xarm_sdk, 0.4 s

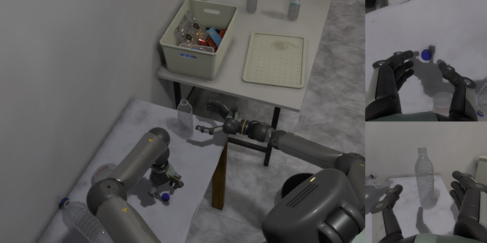R 796 -110 148, 70 71 0, 71 -70 0, 105, tips 0 -61 145, 23 61 147, 0 61 147, -23 61 147. L 602 147 69, -1 1 -100, -42 91 1, 53, tips 0 36 145, 23 -34 146, 0 -34 146, -23 -34 146. Camera -94 285 1296, 61 -20 -77, -38 -92 -6
right.set_servo_cartesian([795.7, -110.0, 148.0, 134.2, -89.8, 91.0])
right.set_gripper_position(706)
right.move_thumb(0.0, -61.2, 144.8)
right.move_index(23.0, 61.2, 146.5)
right.move_middle(0.0, 61.2, 146.5)
right.move_ring(-23.0, 61.2, 146.5)
left.set_servo_cartesian([602.0, 147.2, 68.5, 179.5, -0.1, -155.3])
left.set_gripper_position(355)
left.move_thumb(0.0, 36.1, 144.6)
left.move_index(23.0, -34.3, 146.3)
left.move_middle(0.0, -34.3, 146.3)
left.move_ring(-23.0, -34.2, 146.4)

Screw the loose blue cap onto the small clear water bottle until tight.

right.set_servo_cartesian([833.2, -69.8, 145.8, 147.2, -89.8, 78.0])
right.set_gripper_position(637)
right.move_thumb(0.0, -57.5, 144.8)
right.move_index(23.0, 54.3, 146.5)
right.move_middle(0.0, 54.3, 146.5)
right.move_ring(-23.0, 54.3, 146.5)
left.set_servo_cartesian([600.5, 147.6, 24.5, 179.6, -0.1, -155.3])
left.set_gripper_position(295)
left.move_thumb(0.0, 34.2, 144.9)
left.move_index(23.0, -31.6, 146.8)
left.move_middle(0.0, -31.6, 146.8)
left.move_ring(-23.0, -32.5, 146.9)
